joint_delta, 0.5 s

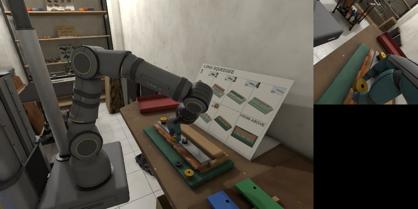R joints -14 10 -46 105 36 93 -135, 361 -70 933, 0 0 -100, -9 100 0, 13, tips 12 21 104, 13 55 105, 6 38 53. Torso joints 434. Base. Camera 176 -522 1280, 24 88 -40, 96 -29 -5

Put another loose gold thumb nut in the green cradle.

R511499502593494430439487t502509498i501491497m500500500 B500500500
